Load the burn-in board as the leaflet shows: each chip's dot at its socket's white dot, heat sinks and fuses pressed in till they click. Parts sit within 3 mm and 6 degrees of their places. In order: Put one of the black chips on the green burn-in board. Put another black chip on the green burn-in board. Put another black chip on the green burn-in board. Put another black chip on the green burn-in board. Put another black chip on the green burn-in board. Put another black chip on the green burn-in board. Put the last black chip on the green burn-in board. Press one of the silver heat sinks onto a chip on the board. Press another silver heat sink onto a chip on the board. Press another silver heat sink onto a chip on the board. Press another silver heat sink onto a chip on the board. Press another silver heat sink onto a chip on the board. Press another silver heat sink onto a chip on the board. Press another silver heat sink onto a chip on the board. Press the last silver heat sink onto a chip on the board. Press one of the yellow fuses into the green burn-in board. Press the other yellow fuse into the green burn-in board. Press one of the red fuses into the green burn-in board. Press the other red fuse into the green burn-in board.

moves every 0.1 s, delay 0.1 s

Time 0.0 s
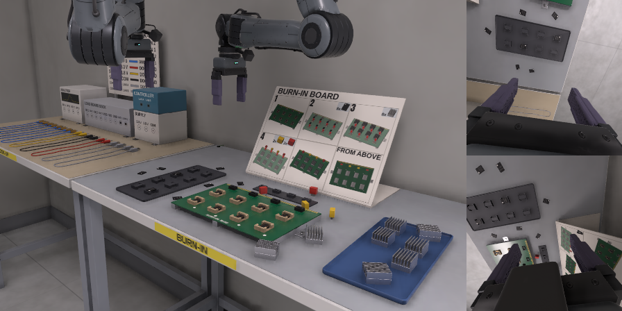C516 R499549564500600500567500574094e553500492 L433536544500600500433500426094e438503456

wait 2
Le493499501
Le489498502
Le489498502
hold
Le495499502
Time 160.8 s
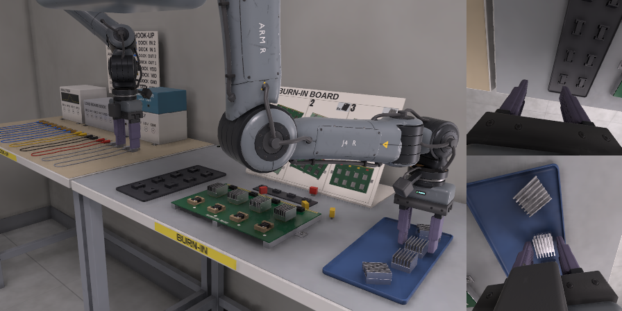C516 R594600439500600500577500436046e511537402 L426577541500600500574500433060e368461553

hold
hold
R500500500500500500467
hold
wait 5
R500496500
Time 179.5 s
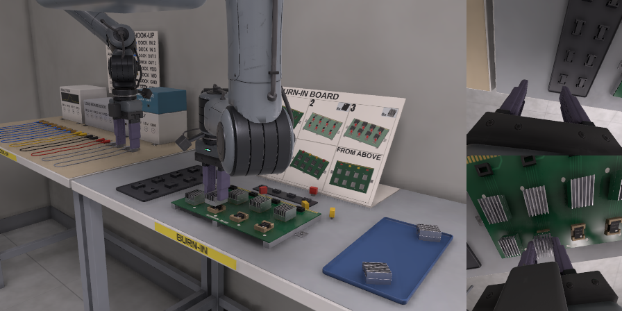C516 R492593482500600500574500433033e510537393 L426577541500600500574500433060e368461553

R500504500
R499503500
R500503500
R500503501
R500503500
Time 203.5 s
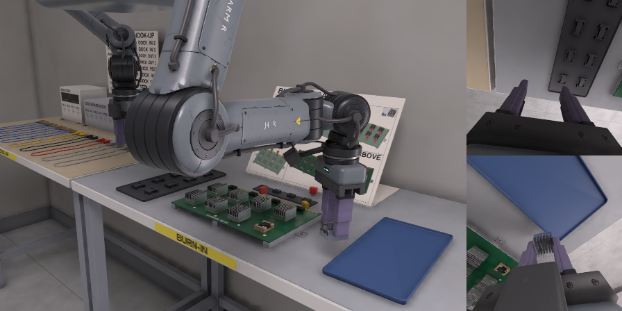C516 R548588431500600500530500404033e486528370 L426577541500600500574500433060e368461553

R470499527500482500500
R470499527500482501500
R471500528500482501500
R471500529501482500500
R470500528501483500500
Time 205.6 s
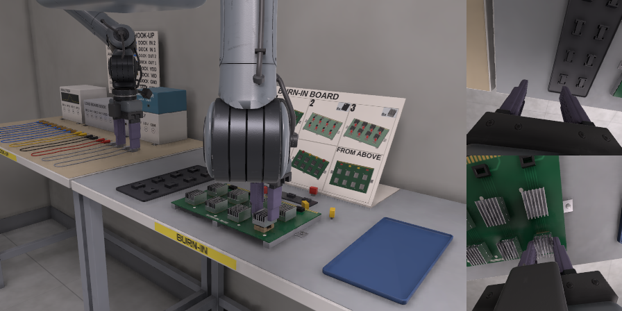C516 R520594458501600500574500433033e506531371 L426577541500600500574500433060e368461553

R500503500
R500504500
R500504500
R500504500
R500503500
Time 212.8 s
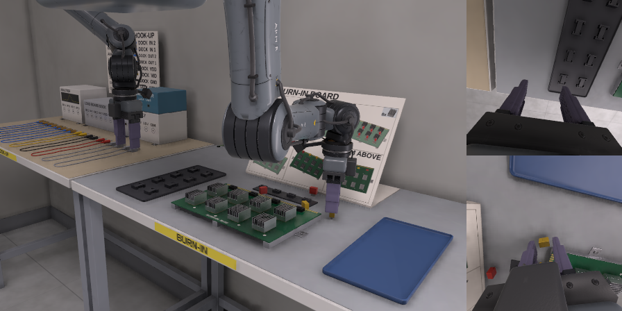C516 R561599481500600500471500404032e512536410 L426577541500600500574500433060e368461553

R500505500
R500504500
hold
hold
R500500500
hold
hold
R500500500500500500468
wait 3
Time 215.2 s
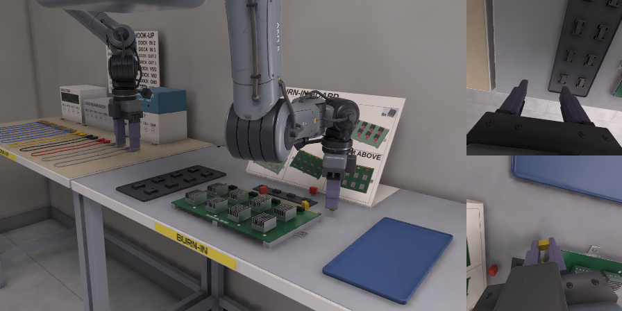C516 R561596481500600500471500404019e513536409 L426577541500600500574500433060e368461553

R494483502500492500500
R489487504500488501500
R486491506500484501500
R484495507500482500500
R482498508500482500500
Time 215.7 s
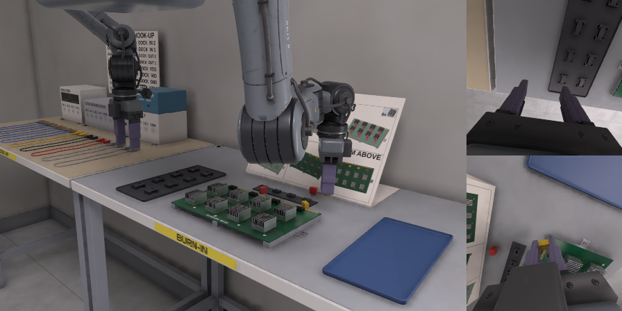C516 R557588483500600500488500401019e517536405 L426577541500600500574500433060e368461553

R482500508500482500500
R482500508500482500500
R483501507500482500500
R483501508500482500500
R482500508500482500500
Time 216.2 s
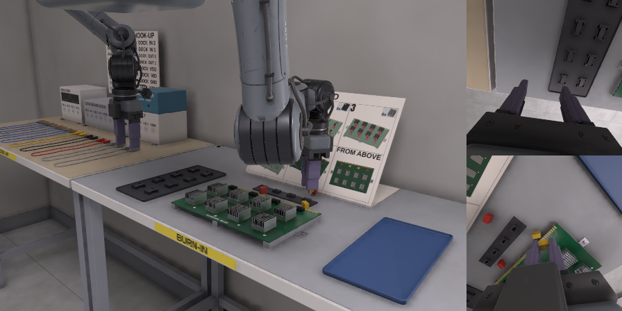C516 R547588487500600500523500403019e516536405 L426577541500600500574500433060e368461553

R482499508500482500500
R483500507500482501500
R482500508500482501500
R482500508500482500500
R482501508500482500500
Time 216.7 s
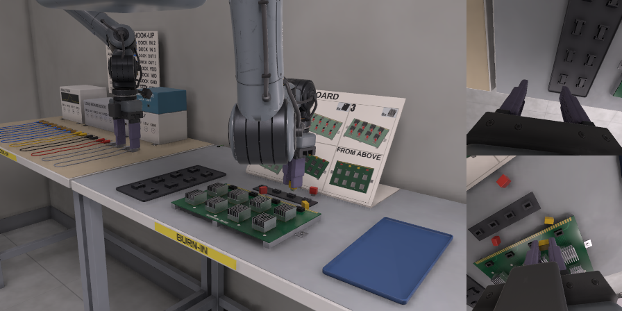C516 R537588492500600500555500416019e513536406 L426577541500600500574500433060e368461553

R483504507500485500500
R485506506500488500500
R490508504
R495510502500498500500
R498508501
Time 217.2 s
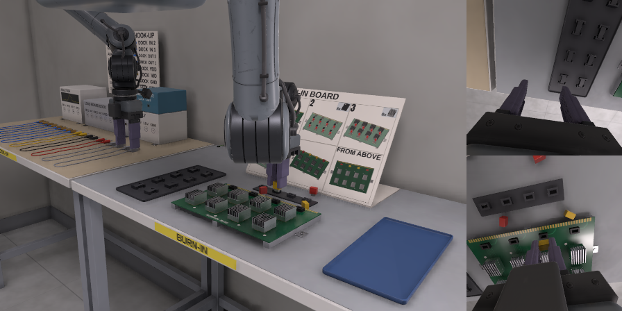C516 R529590495500600500574500432019e512536408 L426577541500600500574500433060e368461553

R500505500
hold
hold
hold
R500501500
R500502500
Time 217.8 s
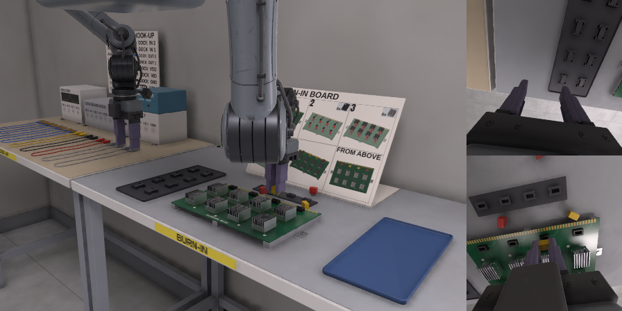C516 R529593495500600500574500433019e511536408 L426577541500600500574500433060e368461553

R500503500
R500503500501500500500
R500503500
R500503500
R500502500
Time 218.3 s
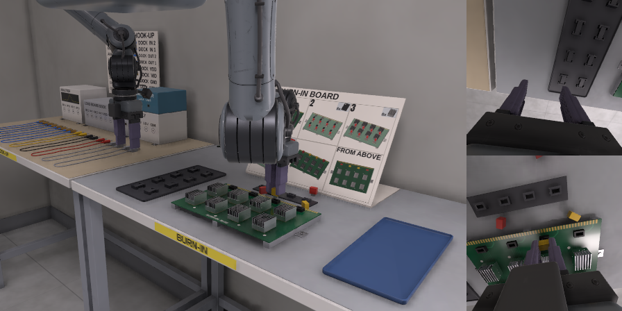C516 R529594495500600501574500433019e510536408 L426577541500600500574500433060e368461553

R499502500
R499502499
R500502499
R501502500
R500502500
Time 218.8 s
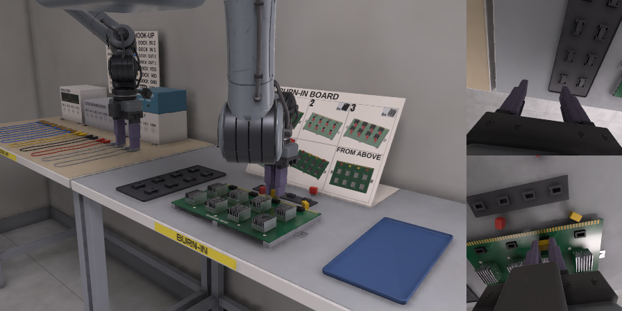C516 R529595495500600501574500433019e509536407 L426577541500600500574500433060e368461553

R500502500
R500502500
R500503500
hold
R500500500
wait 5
R500501500
R500503500
R500506500
R500507500
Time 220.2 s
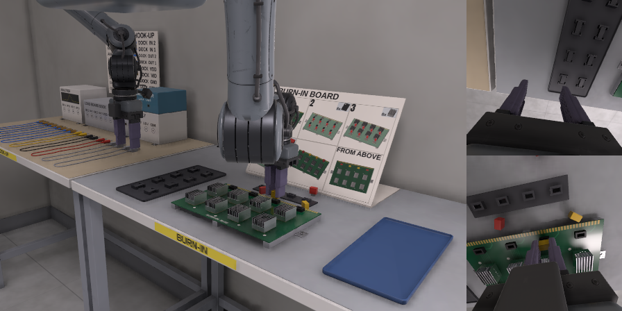C516 R529596495500600500574500433019e509536408 L426577541500600500574500433060e368461553

R500506500
R500505500
hold
R500506500
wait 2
R500501500
R500502500
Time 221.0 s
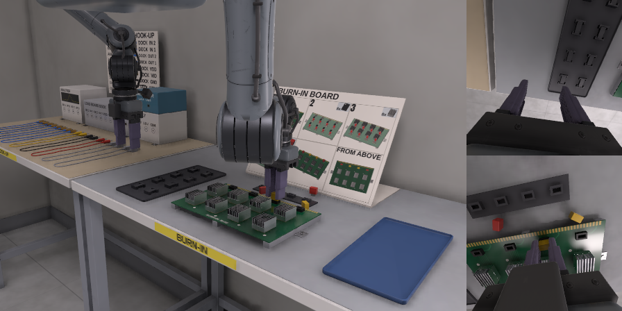C516 R529597495500600500574500433019e509536408 L426577541500600500574500433060e368461553

R500501501
R500500501
R500499501
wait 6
R500499501500500500514
R500499501500500500513
hold
hold
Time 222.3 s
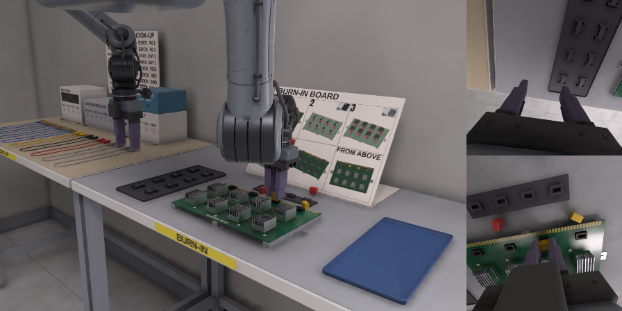C516 R529597495500600500574500433019e509536408 L426577541500600500574500433060e368461553

R500499500
hold
hold
hold
R500499500
R500497500
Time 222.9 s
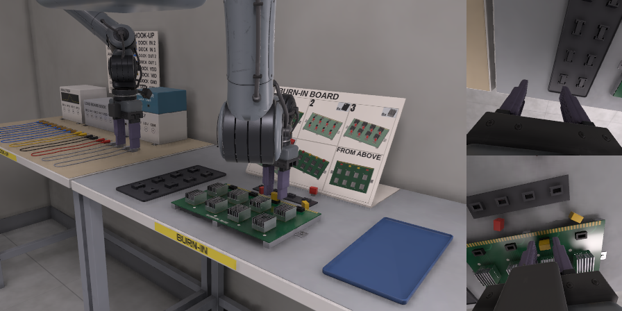C516 R529596495500600500574500433032e509536408 L426577541500600500574500433060e368461553

R501493500
R502490499
R506489498
R510489498500501500500
R514492497500506501500
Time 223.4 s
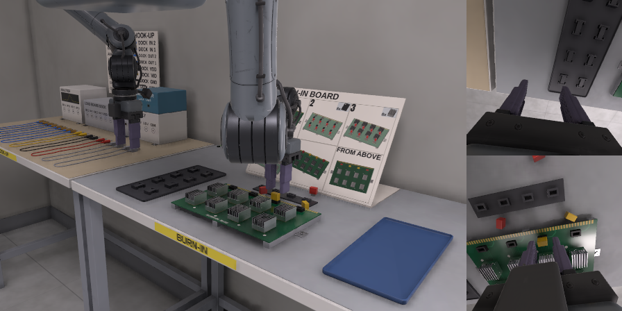C516 R531592495500600500574500432032e510536407 L426577541500600500574500433060e368461553

R517496497500512501500
R517498496500516500500
R517499496500518500500
R518501497500518500500
R518503497500518500500
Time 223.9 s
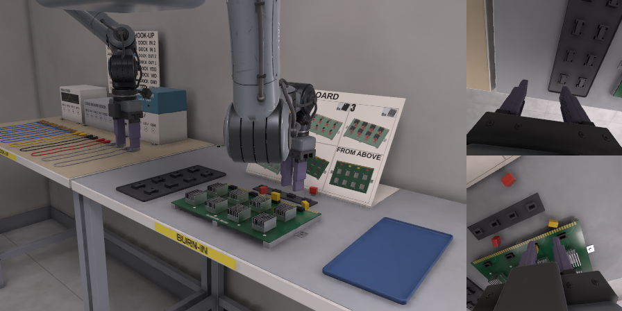C516 R540590493499600501554501416032e512536408 L426577541500600500574500433060e368461553

R516505497500518500500
R514508497499517500500
R509509498499513499500
R504509499500509499500
R501508499500505500500
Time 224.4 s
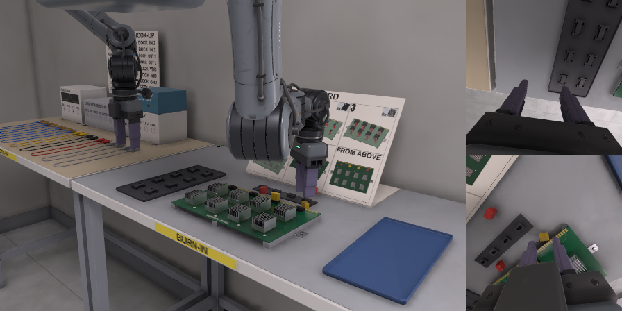C516 R547594491500600500527500404032e513536410 L426577541500600500574500433060e368461553

R500505500
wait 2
R500500500
hold
R500501500
R500503500
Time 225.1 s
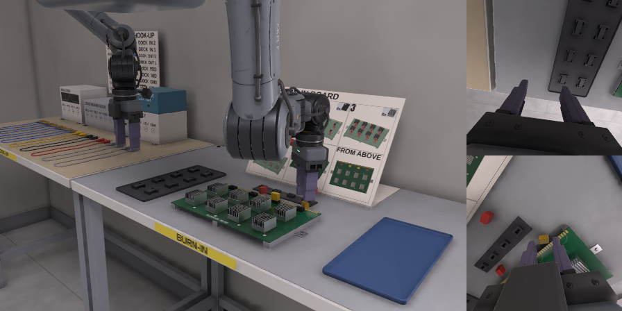C516 R547595491500600500524500403032e512536410 L426577541500600500574500433060e368461553

R500505500
R500507501
R500508501
R500507500
R501506499
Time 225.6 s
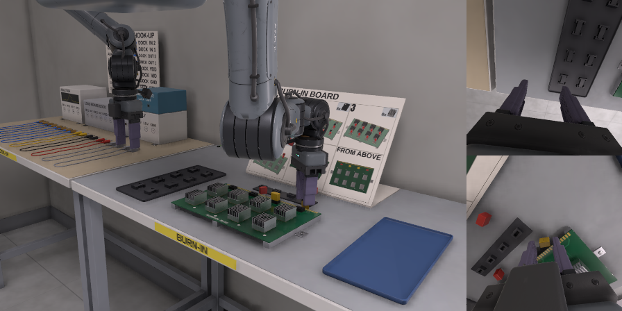C516 R547599492500600500524500403032e511536411 L426577541500600500574500433060e368461553

R501505499
R500503500
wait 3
R500500500500500500468
hold
hold
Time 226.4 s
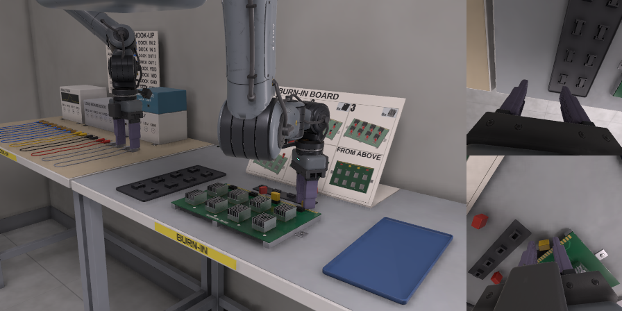C516 R547601491500600500524500403032e510536412 L426577541500600500574500433060e368461553

hold
hold
hold
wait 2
R500497500
R500493500
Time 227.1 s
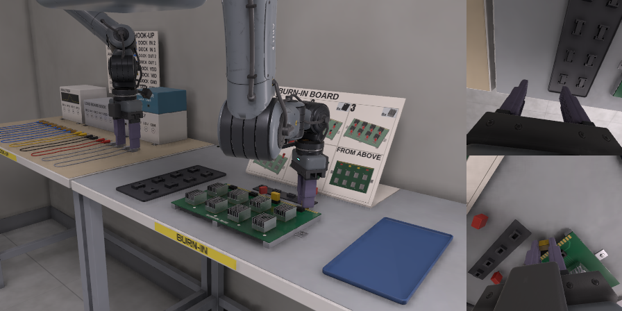C516 R547600491500600500524500403019e510536412 L426577541500600500574500433060e368461553

R500487500
R500481500
R497475502500497500500
R490473505500493500500
R481481509500488500500
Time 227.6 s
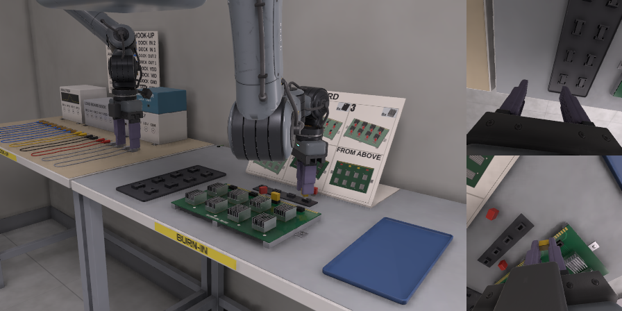C516 R546590492500600500527500404019e513536410 L426577541500600500574500433060e368461553

R473491513500485500500
R469497515500484500500
R469499515500483500500
R469500515500483501500
R469500515500483501500
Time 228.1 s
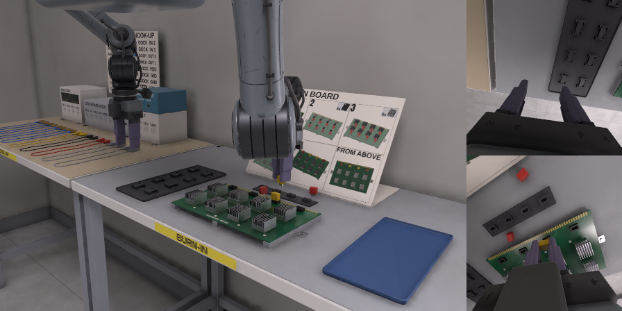C516 R531587499500600500554500416019e514536412 L426577541500600500574500433060e368461553

R469501515500483500500
R471503514500485500500
R478508511500490500500
R487512507501495500500
R494511503
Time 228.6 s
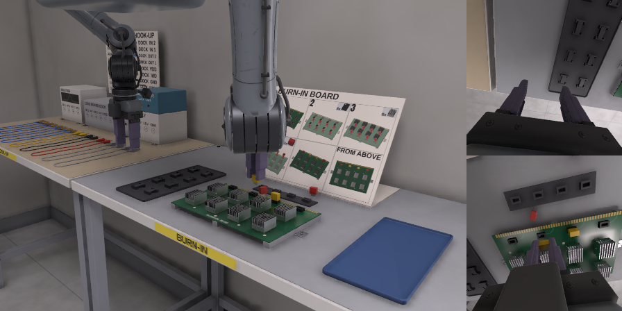C516 R517589507500600500574500432019e511535417 L426577541500600500574500433060e368461553

R498509500
hold
hold
hold
R501501500
R501502501499500500500
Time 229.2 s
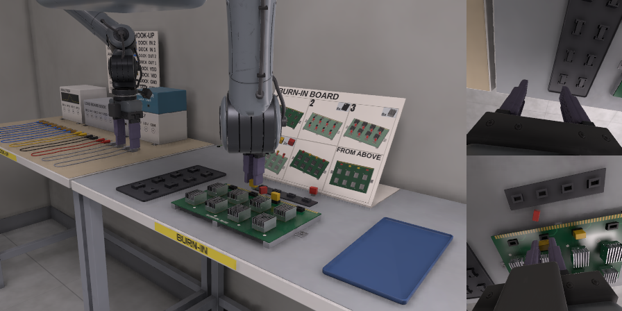C516 R516592507500600501574500433019e509535418 L426577541500600500574500433060e368461553

R500503501
R500504501
R500504500
R500503500
R500503500
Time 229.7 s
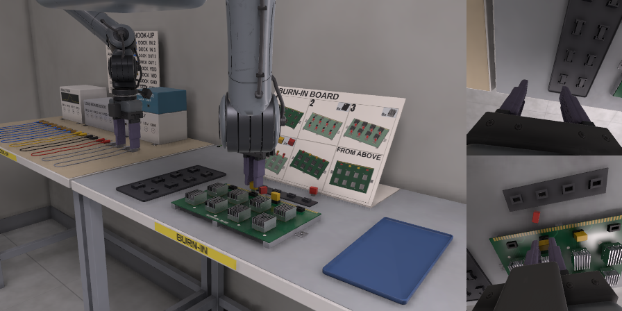C516 R516594508500600500574500433019e509535419 L426577541500600500574500433060e368461553

R500503500
R500503500
R500503500
R500503500
R501504500
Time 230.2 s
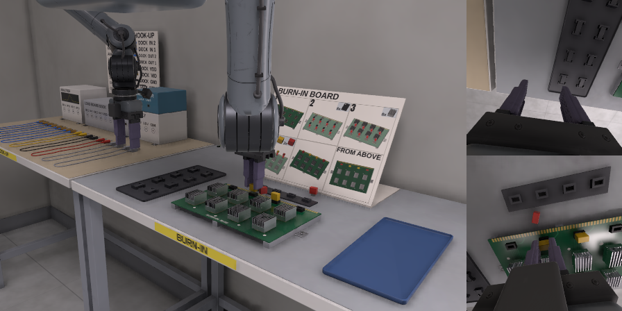C516 R516595508500600500574500433019e508535419 L426577541500600500574500433060e368461553

R501505500
R501505500
R501506500500500500500
R501506500
R501505500
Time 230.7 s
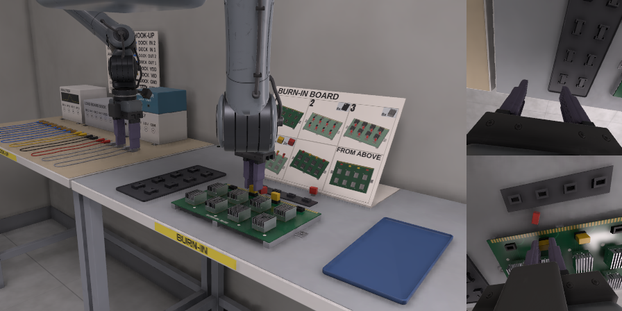C516 R516596508500600499574500433019e508535419 L426577541500600500574500433060e368461553

R501506500
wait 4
R500505500
R500503500
R500502500
R501501500
R501500500
R501499500
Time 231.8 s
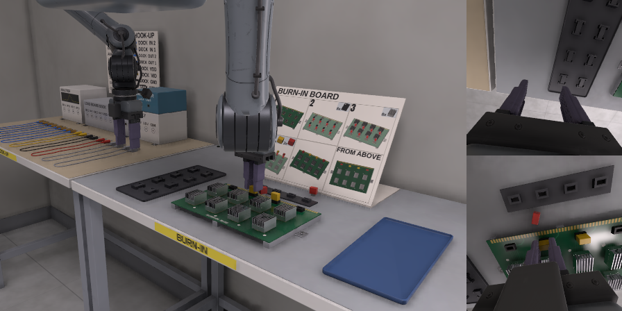C516 R516596508500600500574500433019e508535419 L426577541500600500574500433060e368461553

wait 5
R500499500500500500514
R500499500500500500513
hold
hold
hold
hold
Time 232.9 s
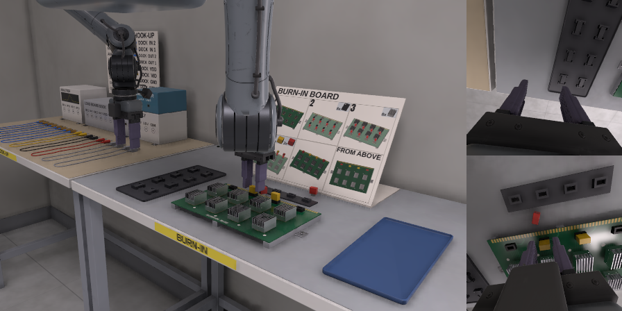C516 R516596508499600500574500433032e507535419 L426577541500600500574500433060e368461553

R500501500
hold
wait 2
R500499500
R500498500
R500497500
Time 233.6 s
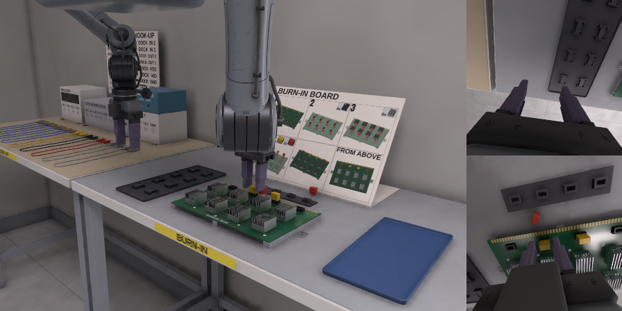C516 R516596508499600500574500433032e508535419 L426577541500600500574500433060e368461553

R500496500
R500494500
R501492501
R501492502
R502493503500499500500
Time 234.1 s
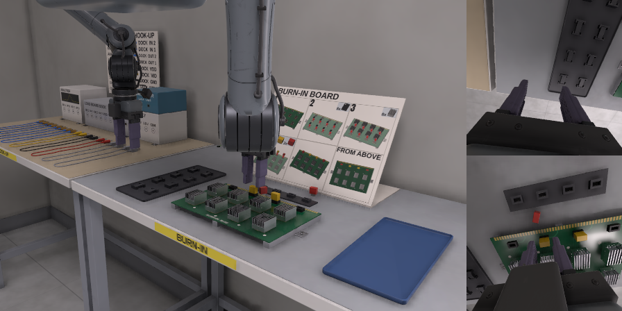C516 R516593508500600500574500433032e508535419 L426577541500600500574500433060e368461553

R502493504500493500500
R503494505500486500500
R504495506500483500500
R505497506500482500500
R505498506500481500500
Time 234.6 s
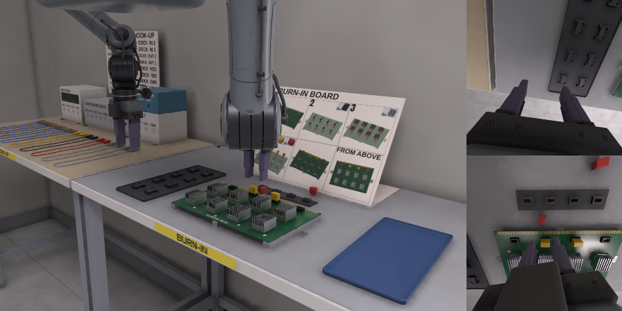C516 R518590510500600500586500450032e509534421 L426577541500600500574500433060e368461553

R504499506500481500500
R504500507500481500500
R504500507500481500500
R505500507500481500500
R505502507500481500500
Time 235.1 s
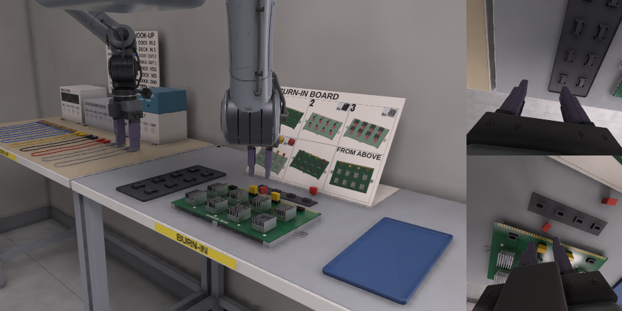C516 R520589514500600499599500484032e510533424 L426577541500600500574500433060e368461553

R504503507500481500500
R504503506500482500500
R503504505501482500500
R503506504501481500500
R502508502500481500500
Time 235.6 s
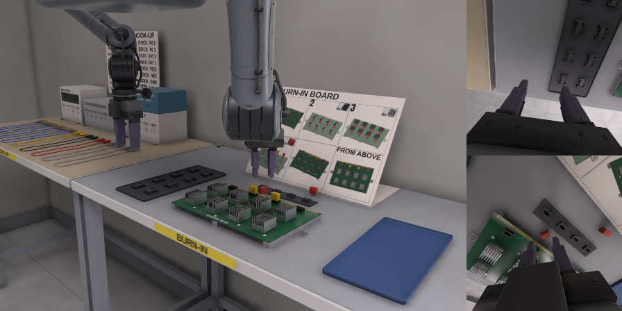C516 R522591517500600500598500520032e511532427 L426577541500600500574500433060e368461553

R501508502500483500500
R500507501500488500500
R500505500500493500500
R501503500
R501502500
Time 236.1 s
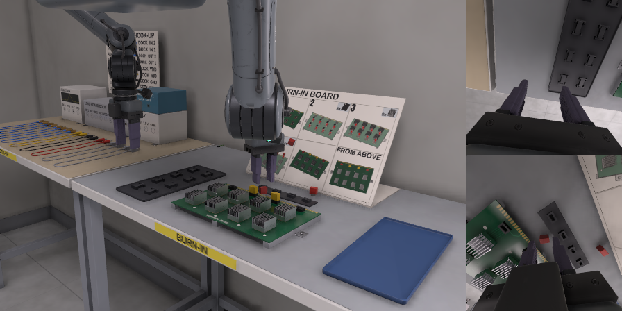C516 R523595518500600500590500543032e512532428 L426577541500600500574500433060e368461553

hold
hold
hold
R500503500
R500506500
R499508500500501501500
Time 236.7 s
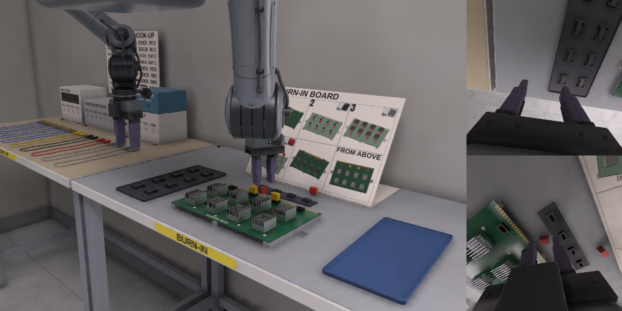C516 R523596518500600500591500542032e512532429 L426577541500600500574500433060e368461553

R499508500
R500507500
R501506500
R500505500
hold
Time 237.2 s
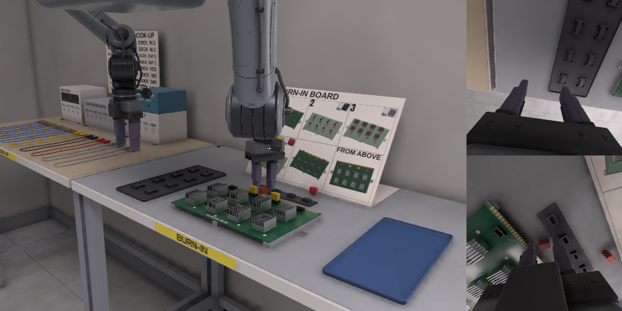C516 R523600518499600500591501542032e512532429 L426577541500600500574500433060e368461553

R500501500
hold
hold
hold
R500500500500500500468
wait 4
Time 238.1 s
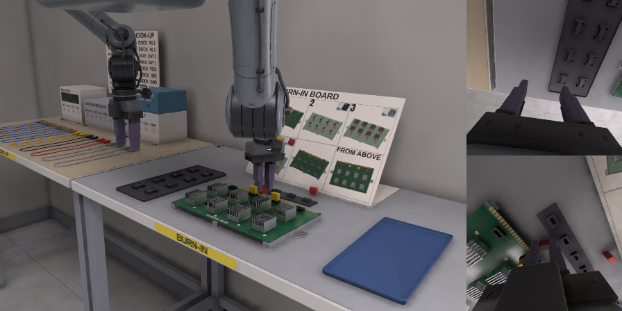C516 R523600518499600500591501542019e512532429 L426577541500600500574500433060e368461553

hold
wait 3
Re505499502
hold
Re508497504
R499500500500500500500e511496507
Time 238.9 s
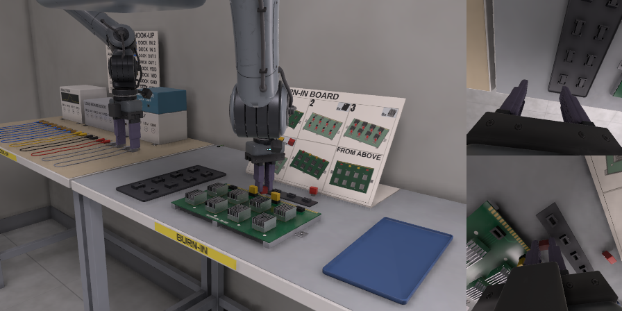C516 R523601518499600500591501542019e513531429 L426577541500600500574500433060e368461553

Re511496508
Re510496508
Re511495509
Re513494510
Re514492511
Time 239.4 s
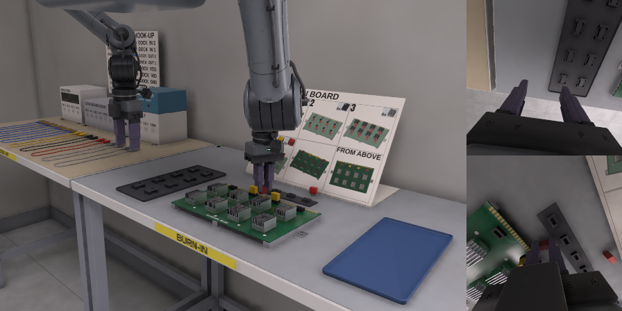C516 R523600518500600500591500542019e520529433 L426577541500600500574500433060e368461553

Re515491512
Re516490513
R500500500e517489513
Re518488513
Re519487513
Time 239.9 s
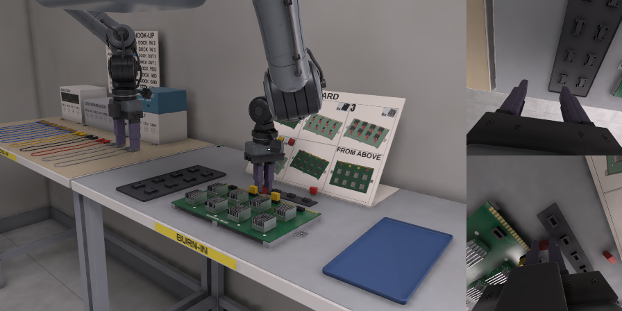C516 R523600518500600500591500542019e529524439 L426577541500600500574500433060e368461553

Re519485513
Re518484513
Re517484512
R500500500e516484512
Re515483512
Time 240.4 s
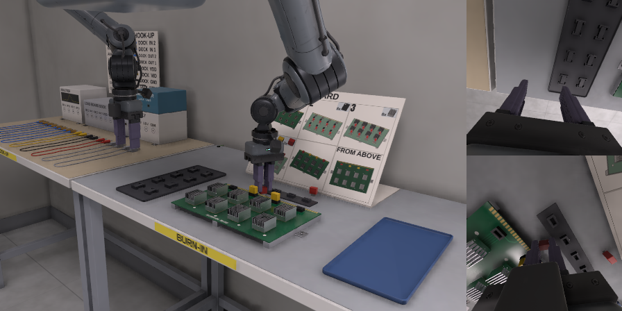C516 R523601518500600500591500542019e539516446 L426577541500600500574500433060e368461553

Re514482513
Re513481513
Re512481513
Re510481513
Re508480513
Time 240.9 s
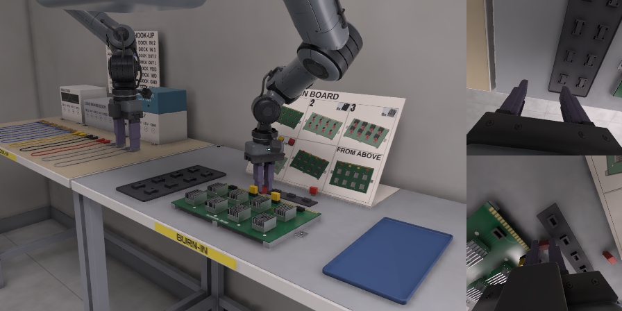C516 R523601518500600500591500542019e546507452 L426577541500600500574500433060e368461553

R500499500
R500498500e503493504
R500496499
R500493500
R500490500
